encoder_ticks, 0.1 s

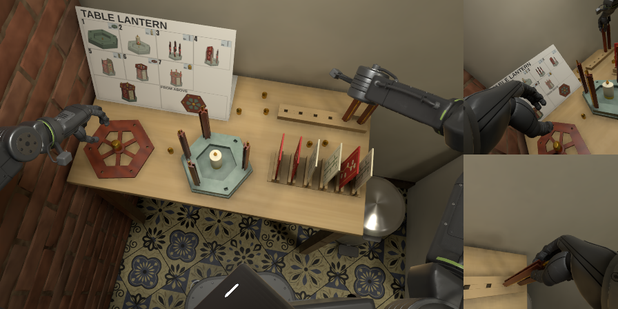R joints 89 44 -123 78 53 -58 105, 609 -363 181, 1 0 -100, 66 -75 0, 10, tips 13 28 105, 20 48 106, 6 52 105, -8 34 53, -18 33 48. L joints 86 73 -107 98 113 -25 -17, 532 298 260, 3 -27 -96, -88 45 -15, 30, tips 12 -18 105, 20 -60 105, 6 -61 105, -8 -34 55, -18 -33 50. Torso joints 877. Base. Camera 151 25 1063, 34 -3 -94, -9 -100 0
3056,2547,650,2932,2647,1384,3247,10,13,28,105,20,48,106,6,52,105,-8,34,53,-18,33,48,3025,2873,826,3162,3328,1766,1854,30,12,-18,105,20,-60,105,6,-61,105,-8,-34,55,-18,-33,50,877,0,0,2048

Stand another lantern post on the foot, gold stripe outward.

3078,2555,646,2951,2656,1372,3242,0,13,33,104,20,46,105,5,50,105,-8,34,54,-18,33,48,3022,2872,826,3161,3329,1769,1851,29,12,-19,105,20,-60,105,6,-61,105,-8,-33,55,-18,-33,50,878,0,0,2048
